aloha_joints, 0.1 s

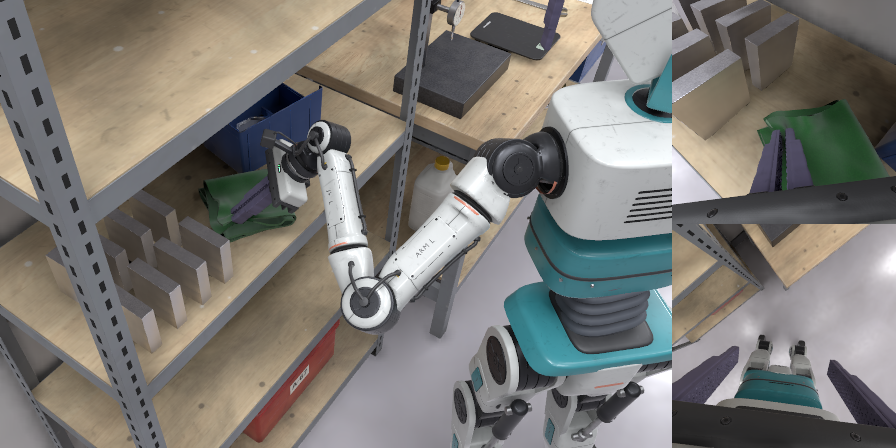R joints 148 8 -99 83 -33 98 -106, 305 15 1287, 0 0 -100, 0 -100 0, 128. L joints -38 46 57 127 26 -101 78, 242 668 990, 14 64 -75, 98 -1 17, 7. Torso joints 401. Camera -709 681 1949, 68 -15 -72, -18 -98 3
[-0.665, 0.810, 0.990, 2.222, 0.461, -1.766, 1.367, 0.05, 2.591, 0.147, -1.729, 1.457, -0.572, 1.706, -1.843, 1.00, 0.401]

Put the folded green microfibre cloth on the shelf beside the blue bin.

[-0.655, 0.823, 1.004, 2.226, 0.474, -1.791, 1.361, 0.02, 2.591, 0.147, -1.728, 1.457, -0.572, 1.706, -1.843, 1.00, 0.401]
